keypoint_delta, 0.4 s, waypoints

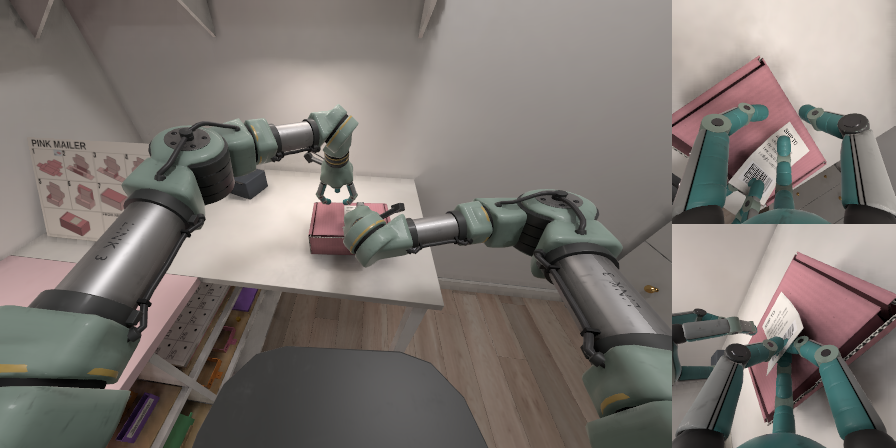R 62 408 474, 1 53 85, 0 85 -53, 0, tips 0 -8 146, 5 4 146, -6 4 147. L 3 396 566, 1 95 31, 4 -31 95, 41, tips 0 28 147, 25 -15 146, -25 -14 146. Base. Camera 517, 0 67 75, 100 0 0

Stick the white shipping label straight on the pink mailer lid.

R500506498500501500500508495t500512494i486491490m516490489 L540503498500499505500502497t500500500i500500501m500500500 B500500500
